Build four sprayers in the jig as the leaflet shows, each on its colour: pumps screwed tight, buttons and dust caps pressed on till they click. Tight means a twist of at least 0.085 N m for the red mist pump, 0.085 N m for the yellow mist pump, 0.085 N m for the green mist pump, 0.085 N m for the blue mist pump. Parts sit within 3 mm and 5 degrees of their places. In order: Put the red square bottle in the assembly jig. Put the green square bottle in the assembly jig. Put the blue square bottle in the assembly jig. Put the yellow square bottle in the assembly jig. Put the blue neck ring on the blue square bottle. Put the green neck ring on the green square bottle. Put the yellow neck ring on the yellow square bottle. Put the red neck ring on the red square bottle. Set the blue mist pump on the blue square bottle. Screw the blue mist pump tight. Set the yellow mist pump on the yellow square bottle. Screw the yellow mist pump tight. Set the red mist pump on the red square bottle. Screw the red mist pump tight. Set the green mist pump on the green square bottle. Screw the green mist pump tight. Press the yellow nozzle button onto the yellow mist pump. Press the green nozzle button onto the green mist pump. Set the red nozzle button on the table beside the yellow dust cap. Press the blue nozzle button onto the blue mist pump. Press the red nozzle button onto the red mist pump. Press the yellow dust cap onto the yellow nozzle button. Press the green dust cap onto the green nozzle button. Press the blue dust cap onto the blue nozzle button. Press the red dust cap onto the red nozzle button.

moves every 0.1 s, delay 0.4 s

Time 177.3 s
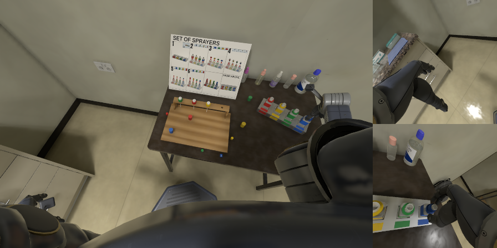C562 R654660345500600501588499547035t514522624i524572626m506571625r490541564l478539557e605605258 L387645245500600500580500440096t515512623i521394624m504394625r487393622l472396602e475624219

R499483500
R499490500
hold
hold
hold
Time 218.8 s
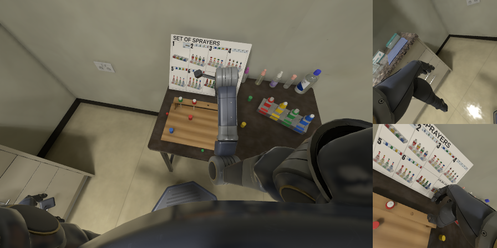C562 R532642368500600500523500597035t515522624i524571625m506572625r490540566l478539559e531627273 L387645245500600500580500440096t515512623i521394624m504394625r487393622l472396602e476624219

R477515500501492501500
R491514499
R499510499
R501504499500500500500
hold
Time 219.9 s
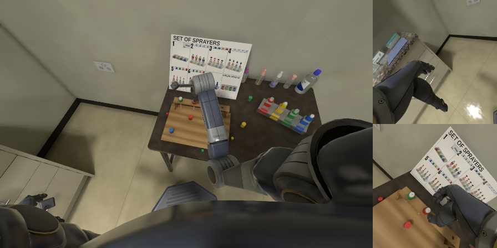C562 R510650368499600500497500600035t515522624i524571625m506572625r490540566l478539559e530627272 L387645245500600500580500440096t515512623i521394624m504394625r487393622l472396602e476624219

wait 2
R501506499
R501513499
R501518499
R501520499
R502516499
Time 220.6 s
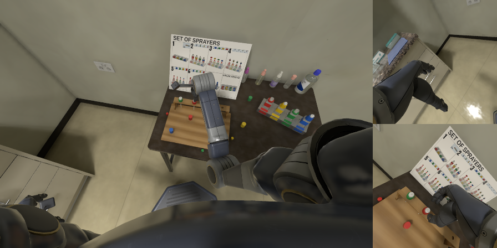C562 R510651369499600500497500600035t515522624i524571625m506572625r490540566l478539559e530627272 L387645245500600500580500440096t515512623i521394624m504394625r487393622l472396602e476624219

R501510499t500504500i500497500m500495500
R500505499t500512500i500489500m500488500
Rt500512500m500488500
Rt500502499i499500500m500499499
R501500499500499500500t501508497i499498499m500497498r500500498l501501499
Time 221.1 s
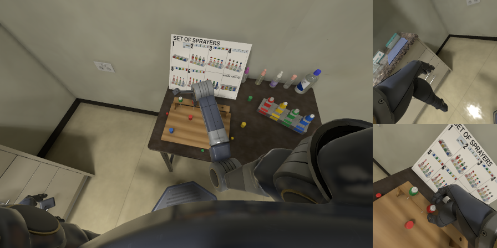C562 R510660369499600500497500600034t515523624i524571625m506572625r490540566l478539559e532628270 L387645245500600500580500440096t515512623i521394624m504394625r487393622l472396602e476624219

Rt502516495i499494498m500493497r500500497l501501498
Rt502520493i499490497m499490496l501501497
R500499499m499490496r500500497
Rt501518494i498490497m499490496r500500497l500500498
Rl500500498
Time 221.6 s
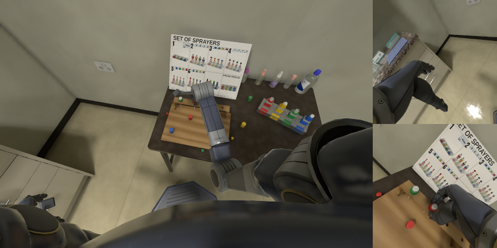C562 R510661369499600500496500600016t516532623i523564625m506563625r490541565l479539558e533628269 L387645245500600500580500440096t515512623i521394624m504394625r487393622l472396602e476624219

Rr500500497l500500498
R501496499i499490497l501501498
R501490499
R500481499r500501497l500501498
R500472500
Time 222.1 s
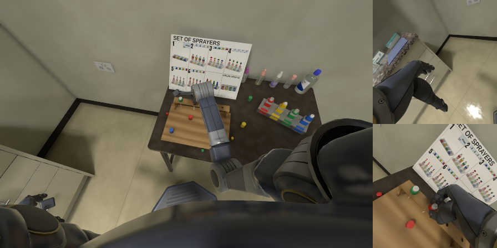C562 R510661368499600500496500600015t516533624i523564625m505562625r490540561l479540555e533628269 L387645245500600500580500440096t515512623i521394624m504394625r487393622l472396602e476624219

R500465500e488494510
R501462500r499501498l500501499e486493512
R508465500500499500500
R521471501500497500500
R534478502500495500500
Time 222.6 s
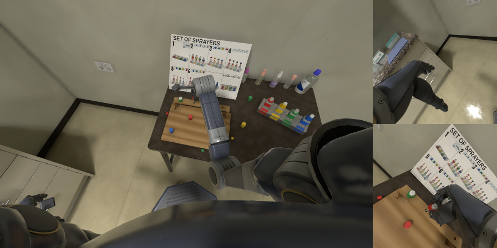C562 R510649369499600500496500600015t515533624i524563625m505562625r490541557l479541552e530627272 L387645245500600500580500440096t515512623i521394624m504394625r487393622l472396602e476624219

R545486501500493500500
R551492500500491501500
R553496501501491501500
R553498502501491500500
R553499501500491500500
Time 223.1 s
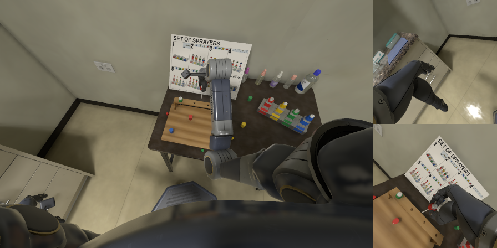C562 R524634370499600501489499599015t515533624i524563625m505562625r490542556l478542551e529625279 L387645245500600500580500440096t515512623i521394624m504394625r487393622l472396602e476624219

R553498501500492500500
R552497502501492500500
R551496502501491500500e516488526
R551497500501491500500e519486527
R551497500501491500500
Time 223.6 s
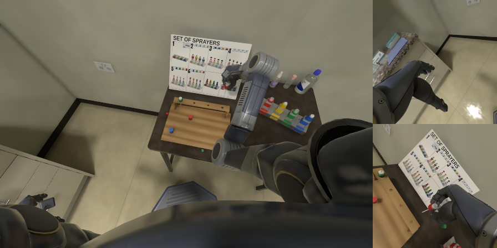C562 R553633371498600501472499596014t515533624i524563625m505562625r490542556l478542551e536623287 L387645245500600500580500440096t515512623i521394624m504394625r487393622l472396602e476624219

R552497502501491500500
R553496502500491500500
R552497501501492499500
R551499500501492499500
R549502500501491500500
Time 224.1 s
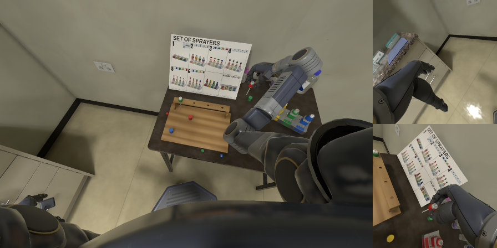C562 R582632372497600502456497590014t515533624i524563625m505562625r490542556l478542551e549615302 L387645244500600500580500440096t515512623i521394624m504394625r487393622l472396602e476624219

R543507501501493500500
R533513501501495499500
R520515500
R508513499500499499500
R501508499
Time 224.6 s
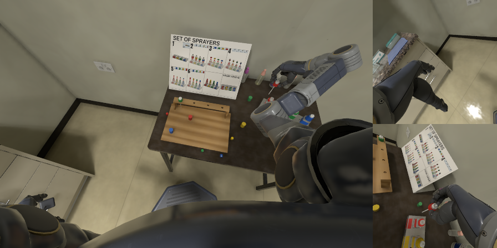C562 R609633374496600503442496581014t515533623i524563625m505562625r490542556l478542551e571603309 L387645244500600500580500440096t515512623i521394624m504394625r487393622l472396602e475624219

hold
hold
hold
hold
hold
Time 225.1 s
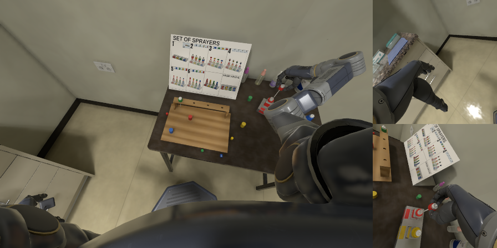C562 R615639374497600502440496580014t515533623i524563625m505562625r490542556l478542551e576601309 L387645244500600500580500440096t515512623i521394624m504394625r487393622l472396602e475624219

R498499499
Rt500517494i498489497m501491496r500501499
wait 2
R498503498
R497508498
R497512499
R499515499
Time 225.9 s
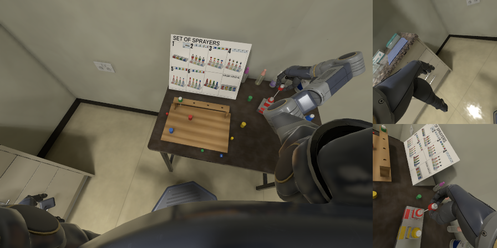C562 R615639374497600503440496580015t514533624i524563625m507562625r490543556l478542551e575601309 L387645244500600500580500440096t515512623i521394624m504394625r487393622l472396602e475624219

R500519499t502518494i498491497
R499522500
R499521499
R500518499
R500512499
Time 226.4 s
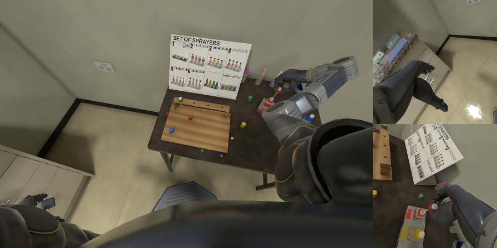C562 R614646374497600502440496580015t514533624i524562625m507562625r490543556l478542551e575603307 L387645244500600500580500440096t515512623i521394624m504394625r487393622l472396602e475624219

R500507499501500500500t503519494
hold
hold
hold
R499499499
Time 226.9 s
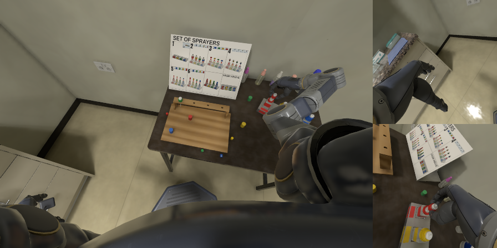C562 R614656374497600503440496580015t514532624i524563625m507562625r490543556l478542551e576604306 L387645244500600500580500440096t515512623i521394624m504394625r487393622l472396602e475624219

hold
R498501499
R499503499
R499504499
R499504499
R499505498
